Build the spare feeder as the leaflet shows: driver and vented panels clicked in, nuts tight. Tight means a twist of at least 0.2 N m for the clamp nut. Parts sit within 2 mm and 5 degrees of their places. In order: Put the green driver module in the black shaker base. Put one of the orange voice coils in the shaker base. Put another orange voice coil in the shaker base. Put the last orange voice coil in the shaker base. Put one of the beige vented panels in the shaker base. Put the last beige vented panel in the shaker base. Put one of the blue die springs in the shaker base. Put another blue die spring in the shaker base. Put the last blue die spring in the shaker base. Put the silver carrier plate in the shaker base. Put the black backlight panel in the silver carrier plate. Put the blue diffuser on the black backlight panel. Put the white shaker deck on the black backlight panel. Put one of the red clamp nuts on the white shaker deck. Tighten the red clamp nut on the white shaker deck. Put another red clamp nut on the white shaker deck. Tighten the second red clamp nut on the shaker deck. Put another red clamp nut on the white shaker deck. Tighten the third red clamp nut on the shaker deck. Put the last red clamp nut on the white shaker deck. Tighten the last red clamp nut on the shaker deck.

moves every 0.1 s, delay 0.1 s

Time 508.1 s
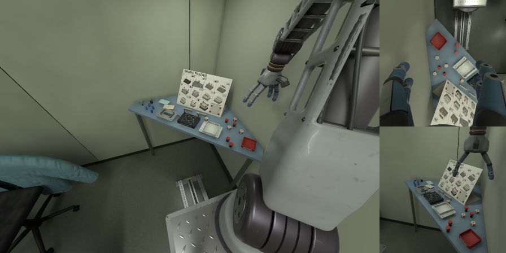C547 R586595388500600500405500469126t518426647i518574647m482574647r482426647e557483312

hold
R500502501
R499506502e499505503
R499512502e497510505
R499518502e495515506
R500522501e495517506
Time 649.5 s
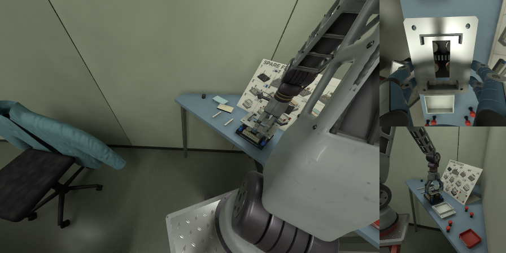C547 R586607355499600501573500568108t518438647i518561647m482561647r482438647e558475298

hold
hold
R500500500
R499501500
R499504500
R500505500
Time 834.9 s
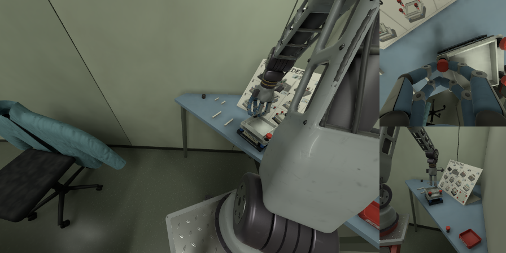C547 R579604374500600500527500404018t517483646i518517646m482501643r482493648e556478308

R500498501500511500500i496467482
R499498502500516500500i496467482
R499499503500517500500i496467482
R498499502500514500500i496467482
Ri496467482
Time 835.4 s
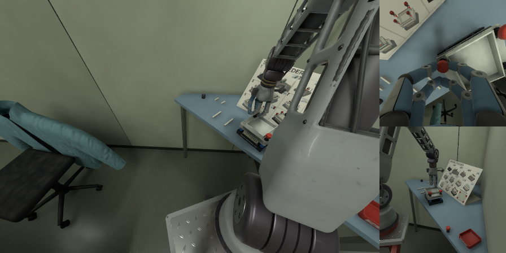C547 R579604375500600500507500400018t518484646i518518646m482501643r482493648e556479308

Ri496467482
Ri496467482
Ri496467482
Rt501511496i497482493m500487493r500520490
Rt499500500i500499500m500499500r500501500
Rt500499500i500501500m500501500r500500499
Rr500500499
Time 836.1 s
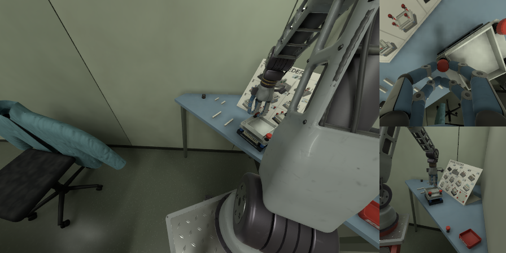C547 R579604375500600500503500400021t518482647i518519647m482501643r482491649e556479308

Rt500500499m500501500
Rt500499499i500500499m500501500r500501499
Rt500495500i500504500m500505501r500497499
Rt501490500i500508499m500515502r500492498
Rt501493501i500507500m500518503r500489499
Rt500497500i500503500r500489499
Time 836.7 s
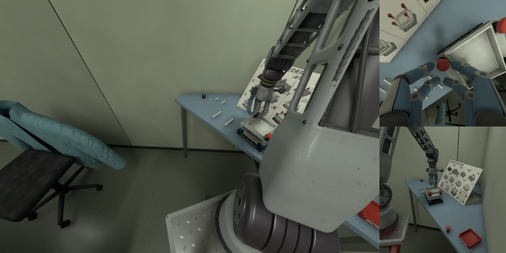C547 R579604375500600500503500400035t518474646i518525646m482511645r482486647e556478308

Rt500501500i500500501m500508501
Rt500503500i500498500m500504500
Ri500497500
Rt500502500i500497500
R500492499
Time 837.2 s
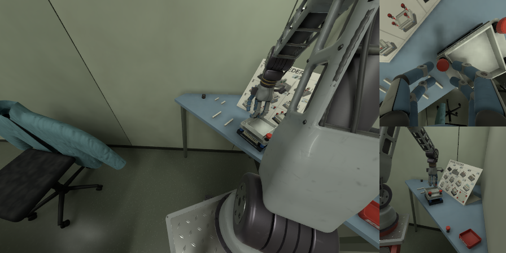C547 R579604375500600500503500400034t518476646i518525647m482523646r482477647e556479308

R501478498500498500500
R506471490500492500500
R513475477500484500500
R520485464500476500500
R523495454500471500500
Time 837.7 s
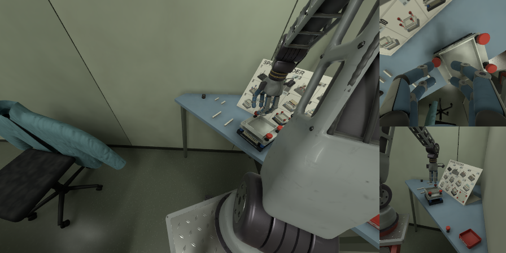C547 R583593369500600500519500402032t518476646i518524647m482523646r482476647e554475300

R524504449500467500500
R523510448499465500500
R523513449499463499500
R522514449500462499500
R522513449500462499500
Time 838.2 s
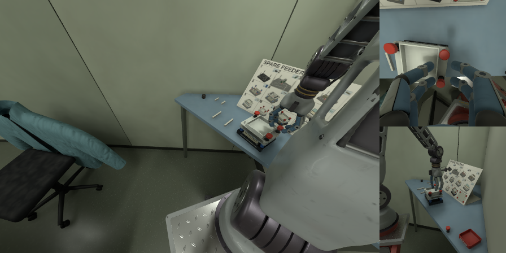C547 R595597343500600500573500432032t518476646i518524647m482523646r482476647e556471286

R523513450499462500500
R524512450499462500500
R524512451499462499500
R523512452500462499500
R522513453499462499500
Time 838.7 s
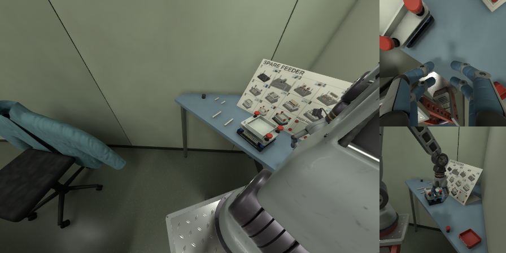C547 R608604317500600500600500493032t518476646i518524647m482523646r482476647e559470278

R524513453499462499500
R526515452499463499500
R528515451499465500500
R528514452499467500500
R524514458499472499500
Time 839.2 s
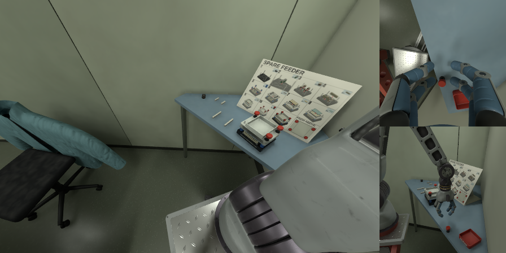C547 R622611291499600501583500556032t518476646i518524647m482523646r482476647e569471273

R517517467499479499500
R509516480499486500500
R504509491
hold
hold
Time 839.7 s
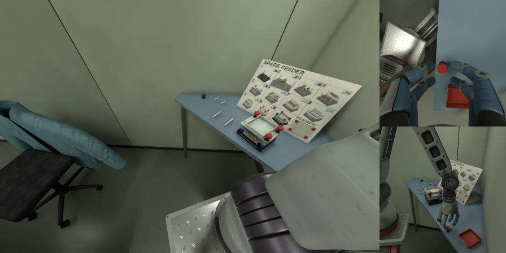C547 R628617279500600500565500576032t518476646i518524647m482523646r482476647e579474270

hold
hold
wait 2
R500501501
hold
R500500500
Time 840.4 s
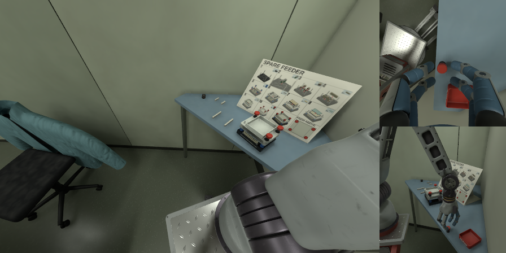C547 R628618280500600500565500576032t518476646i518524647m482523646r482476647e580474270

hold
R500500500500499500500t500501500i500498500r500502500
R499502500500493500500t500504500i500495500m500496500r500505500
R499503500500487500500t500504500r500504500
R499505499500486500500t500502500i500496499r500504499
R499508499500488500500t500509497i500487495m500488496r500513495
R499512499500493500500t500499500i500499500m500501500r500501500
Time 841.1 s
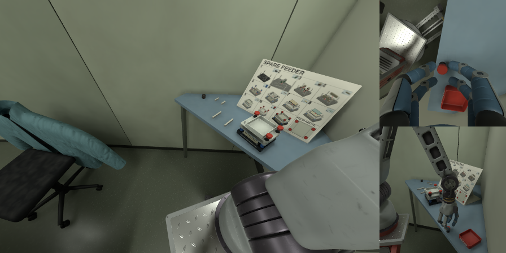C547 R628619279500600500553500585023t518480646i518519646m482519646r482481646e580475270

R501513500t500504499i500494499m500494499r500506499
R501509500t500497502i500506503m500505503r500494503
hold
Ri500505501m500504501r500495501
hold
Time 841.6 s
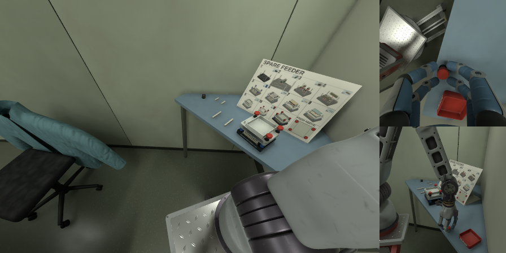C547 R628623279500600500548500588019t518482646i518517646m482517647r482483646e585477271

Rt500502500i500498500m500497500r500502500
Rt500505500i500495500m500495500r500505500
Rt500505500m500495500
Rt500505500i500495500m500495500r500505500
Rt500505500i500495500m500495500r500505500
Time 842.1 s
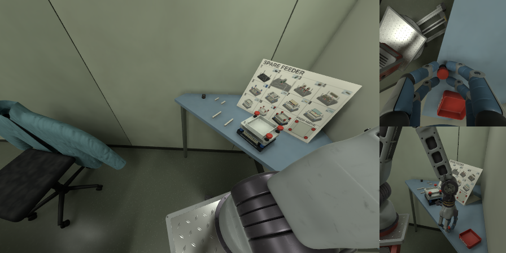C547 R628623279500600500548500588012t518486647i518514647m482514647r482486647e585477271

Rt500505500i500495500m500495500r500505500
Rt500505500i500495500m500495500r500505500
Rt500505500i500495500m500495500r500505500
R500499500t500504500i500495500m500495500r500505500
R500495500t500509496i500488494m500487494r500512494
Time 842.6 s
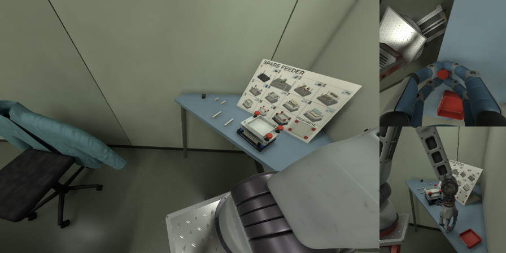C547 R628623279500600500548500588000t518493647i518508647m482508647r482492647e585477271

R501490500t500518490i500475486m500475486r500525486
R501484500t500524485i500466477m500466477r500533478
R500481500i500467479m500467479
R500487500m500468479
Ri500468479
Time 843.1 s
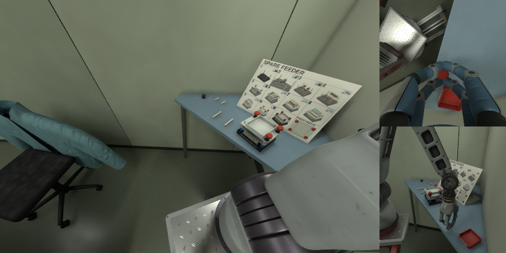C547 R628616279500600500548500588000t518496646i518505646m482505646r482495646e579474270

hold
hold
R497486504500493500500
R493473510500485500500
R484470523500475500500
R477475534500468500500
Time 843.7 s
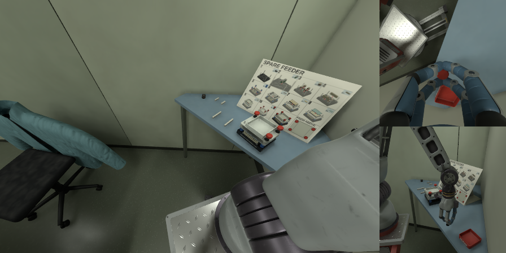C547 R627610281500600500538500592000t518496646i518505646m482505646r482495646e572472269

R473480539500465500500
R475485538501464500500
R475489536501463501500
R475490535500463501500
R475491534500464501500
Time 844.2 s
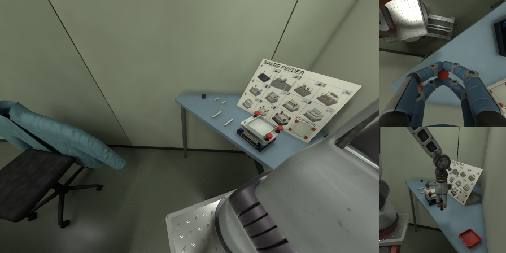C547 R614601299501600500477500597000t518496646i518505646m482505646r482495646e557468270

R476492533501464501500
R477493532501464501500
R478493531501464500500
R478493532500464500500
R478493533500464500500
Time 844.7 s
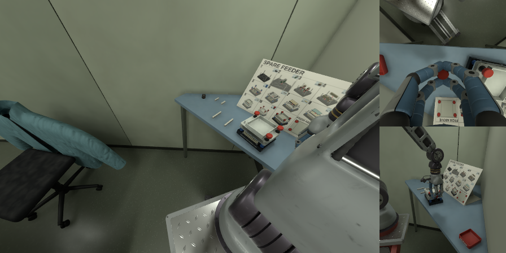C547 R601596316500600500422500563000t518496646i518505646m482505646r482495646e550467271

R477494534501464501500
R476495533501464501500
R476495534500464501500
R475495534500464501500
R475495534501464501500
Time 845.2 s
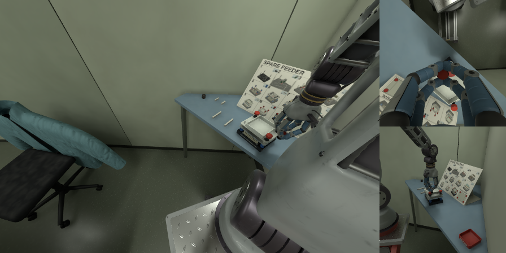C547 R588593334500600499400500501000t518496646i518505646m482505646r482495646e549468275

R474495534501464500500
R473496537501464500500
R473499538500464501500
R475506538500466501500
R478513536500469500500
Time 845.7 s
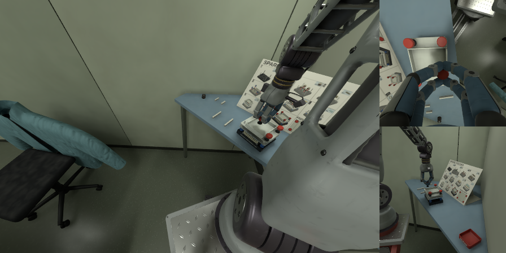C547 R574591352500600500421500439000t518496646i518505646m482505646r482495646e548469283

R484520526501476500500
R490522514501484501500
R496515505501492501500
hold
hold
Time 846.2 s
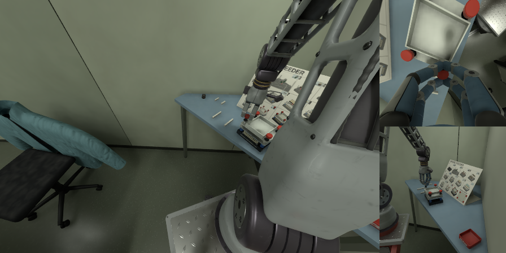C547 R566600364500600500449500414000t518496646i518505646m482505646r482495646e549473297

hold
R500501499
R501502499
R501504500
R500506500
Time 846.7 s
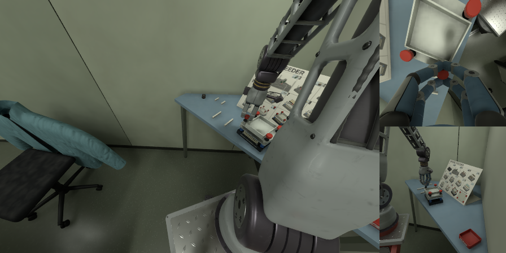C547 R566600364500600500449500414000t518496646i518505646m482505646r482495646e549473297

R499507500
R500507499
hold
R500502500
hold
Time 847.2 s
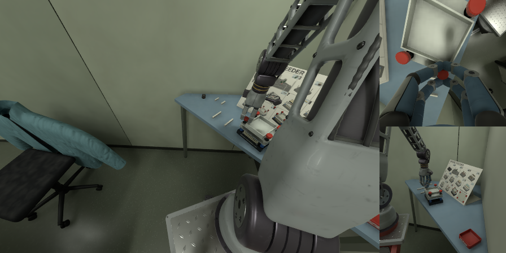C547 R566603363500600500449500414000t518496646i518505646m482505646r482495646e549473298

Rt500517491i500475486m500476486r500524486
R500500500500503500500t500518490i500473484m500474484r500526485
R500501500500523500500t500519490m500473484r500527484
R500502500500544500500t500519489i500472483m500473483
R500502500500554500500t500520489m500472483r500528483
R500501500500556500500t500522487i500469480m500469480r500531480
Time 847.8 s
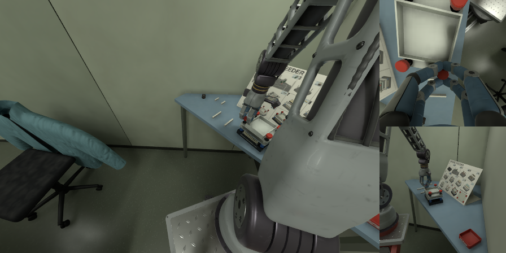C547 R566603363500600500425500434000t519496646i518505646m482505646r482495646e549474299

R500501500500557500500t500523486i500468479m500468479r500532479
R500501499500557500500
R500501499500557500500
R500501500500557500500
R500501500500557501500
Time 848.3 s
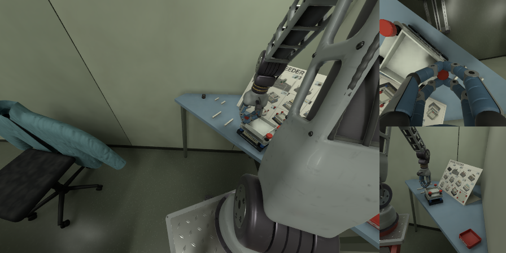C547 R566604363500600500405500530000t519496646i518505646m482505646r482495646e549474299

R501501500500557501500
R501500500500557500500
R500500500500557500500
R500500500500557500500
R500500501500557500500
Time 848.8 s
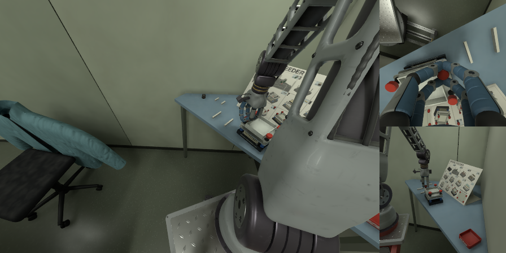C547 R566604363500600500477500597000t519496646i518505646m482505646r482495646e549474299

R500500501500557500500
R500500500500557500500
R500500500500557500500
R500500500500557500500
R500500500500557500500
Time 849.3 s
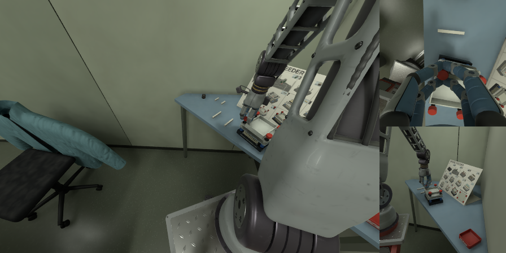C547 R566604363500600500572500569000t519496646i518505646m482505646r482495646e549474299

R500499500500557500500
R500499500500557500500
R500499500500557500500
R500499500500557500500
R500499500500557499500
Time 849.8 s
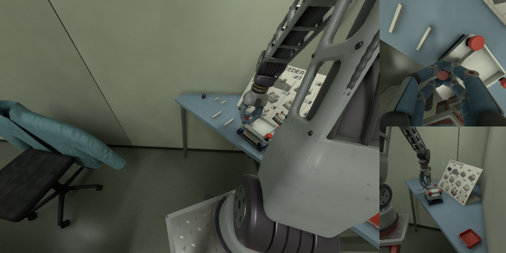C547 R566604363500600500596500473000t519496646i518505646m482505646r482495646e549474299

R500500500500557499500
R500500500500556500500
R500500500500556500500
R501500500500553500500
R501499500500534500500
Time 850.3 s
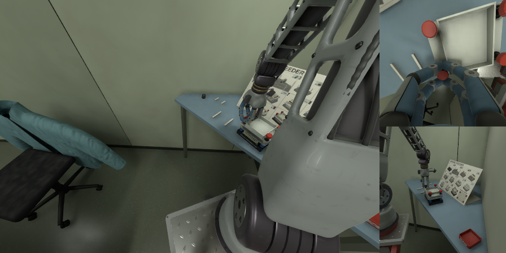C547 R566604363500600500527500404000t519496646i518505646m482505646r482495646e549474299

R500499500500514500500
hold
hold
R500499500500488500500t500522487m500469480r500531480
R500498500500475500500t500513492i500479487m500479487r500520487
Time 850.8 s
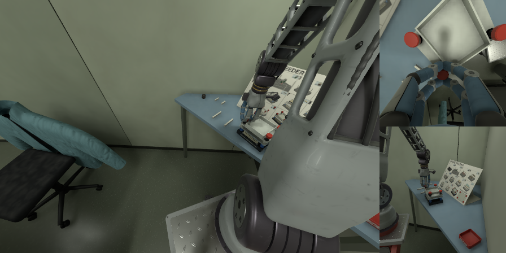C547 R566604363500600500496500400000t519496646i518505646m482505646r482495646e549474299

R500497500500460500500t500495498i500500497m500501497r500499497
R500497500500450500500t500485500i500516500m500517500r500483500
R500498501500445500500t500483501i500518501m500518501r500482501
R500499500500444500500t500487502i500516502m500516502r500485502
R500500498500444500500m500507501
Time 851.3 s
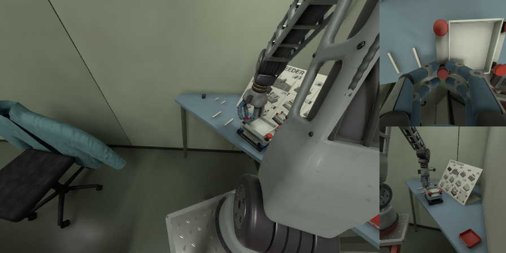C547 R566603364500600500564500423018t519483646i518516646m482516646r482483645e549473298

R500500497500445500500i500503500
R500500497500445500500
R501500496500444500500
R503500497500444500500
R505500498500444500500
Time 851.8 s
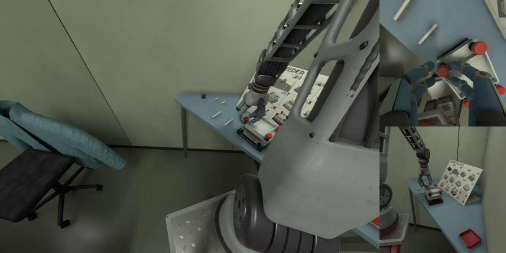C547 R566602362500600500599500513031t519477647i518524646m482523647r482477646e549473297

R506500500500444500500
R505500501500444500500
R505500502499444500500
R505500503499444500500
R505500505500445500500
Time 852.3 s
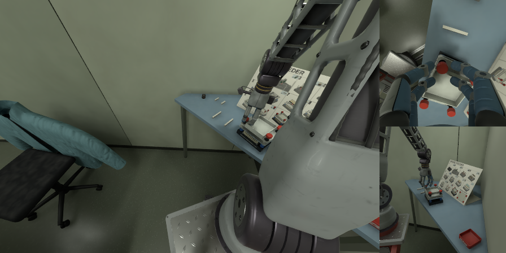C547 R569602362500600500541500591031t519477647i518524646m482523647r482476646e550473298

R504500507500445500500
R501500508500444500500
R498500508500444500500
R495500507500444500500
R493501506500444500500
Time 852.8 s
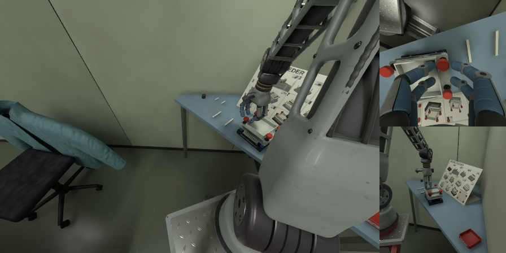C547 R570602366500600500444500583031t519477647i518524646m482523647r482476646e551474300

R492501504500444500500
R492500503500444500500
R492500502500444500500
R492500501500445500500
R492500498500445500500
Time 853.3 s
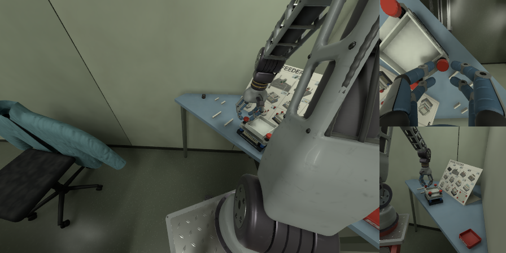C547 R566603368500600500400500496031t519477647i518524646m482523647r482476646e550475301

R492501497500444500500
R493502495500444500500
R495503494500448500500
R497502496500467500500
R499501499500487500500
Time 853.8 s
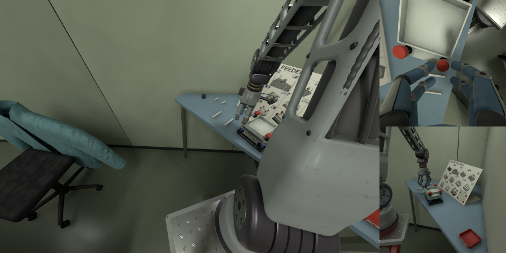C547 R562603366500600500449500414031t519477647i518524646m482523647r482476646e548474300

hold
R500500500
Rt500502500i500499500m500498500r500501500
R499499500t500506500i500495500m500495500r500505500
Ri500492500r500508500
R499499500t500506500i500496500m500495500r500504500
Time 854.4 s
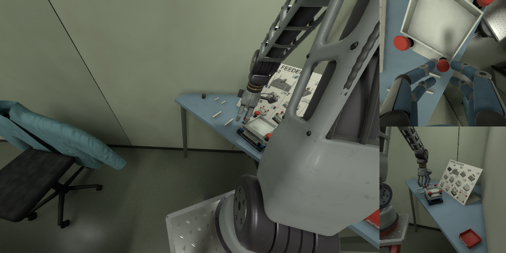C547 R562604366500600500459500409027t519479647i518523646m482521647r482478646e548474300

Rt500501500i500501500m500495500r500504500
Rt500503499i500496499m500497499r500502499
R500500500500504500500t500508497i500489497m500492497r500508497
R502500502500523500500t500512495i500483494m500487494r500513494
R505500505500544500500t500513495i500483494m500487495r500513495
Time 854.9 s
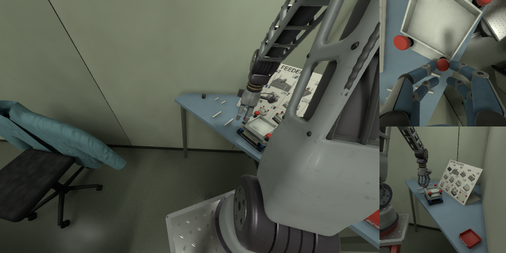C547 R562603366500600500457500410021t519482647i518519646m482514646r482485645e548474300

R506500505500555501500t500514495i500483494r500510497
R507500504500558500500r500506499
R508500502500558500500i500484494
R509500500500558500500r500505498
R509499498500558500500
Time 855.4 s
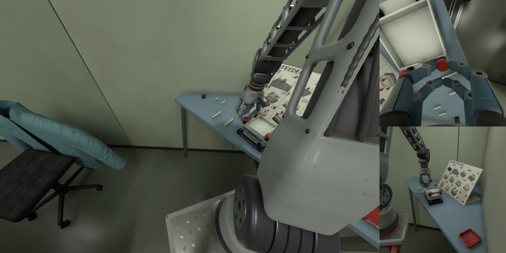C547 R565603368500600500402500480019t519482647i518517646m482506643r482494643e549475302

R508499496500557500500
R507499494500557500500
R507499492500558501500
R505499491500558501500
R503499491500558500500t500512495i500485494m500496498r500504498
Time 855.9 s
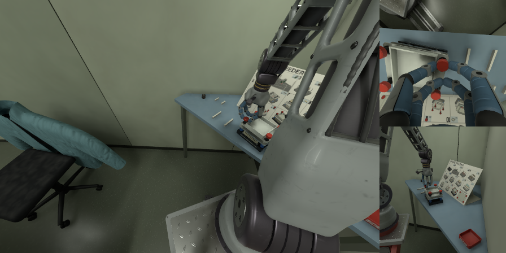C547 R569603366500600501433500575019t518483647i518518647m482506643r482494643e551475301

R501499490499558500500r500503498
R499499490500557501500m500497499r500503499
R497499491500557501500
R495499493500558500500
R494499494500558500500i499483494m500496498r500504498
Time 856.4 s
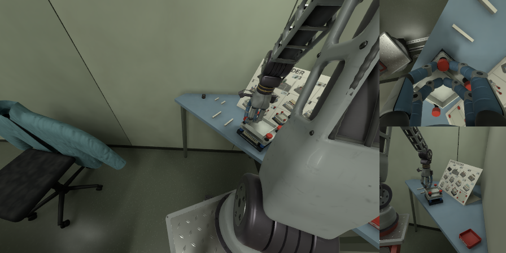C547 R570603362500600500531500595020t518484647i518519647m482507643r482494643e551473298

R493499495500557500500
R492499496500557500500
R492499498500557500500
R491499500501558500500
R491499501501558500500
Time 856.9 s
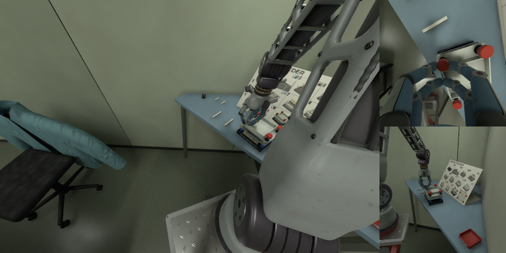C547 R567603359500600500598500521019t518483647i518519647m482507643r482494643e549473296

R492499503500558500500t501513495i499483494m500495498r500505498
R493499505500557500500i499483493
R494499507500557500500i499483493
R495499508501558500500t500512495i499483493r500504498
R496499508501558500500i498483494
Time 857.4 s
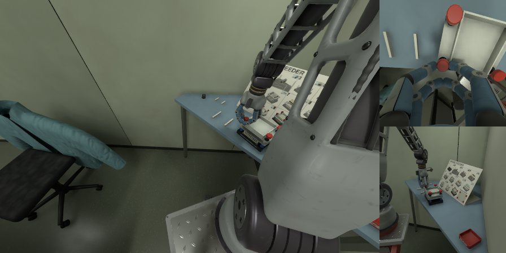C547 R562603360500600499567499426019t518483647i518518647m482507643r482494643e548473297

R498500508501554500500i498484494
R499500505500534500500i498483494
R500500502500513500500i498483493
Ri498483493
Rt501513495i498483493
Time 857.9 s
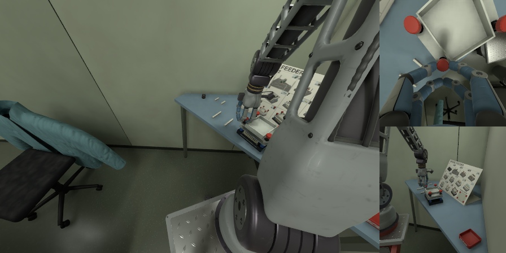C547 R561603364500600500501500400019t518483647i518518647m482506643r482494643e548473299

Rt500510496i499487495m500496498
R500500499500496500500t500503499i500495499m500499500r500501500
R500500498500489500500t499500500i500501500m500501500r500499500
R501499496500472500500t500499500
R503498493500454500500i500501500m500501500r500499500
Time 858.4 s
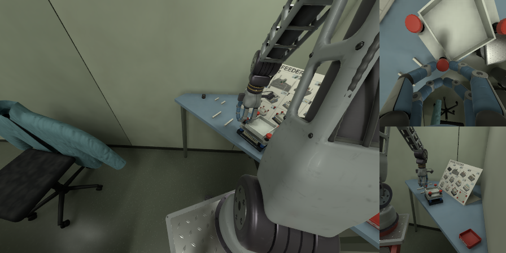C547 R561603363500600500508500400021t518482647i518519647m482507643r482493643e548473298

R504498492500445500500t500499500m500501500r500499500
R505499492500444500500t500497500i500502500m500503500r500497500
R507499493500444500500t500494499i500505499m500510501r500490501
R508499494500443500500t500495499m500512502r500488502
R508500496500443500500t500498500i500503500m500511503r500489503
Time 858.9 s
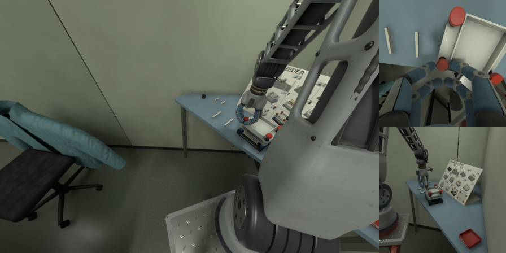C547 R564603359500600500585500447028t518478647i518522647m482511643r482489643e548472295

R508501498500443500500i500500501m500507502r500493502
R508500500500443500500t500501500i500499500r500496501
R508500502500443500500r500497501
R508500504500444500500i500499500
R507500506500444500500m500501500
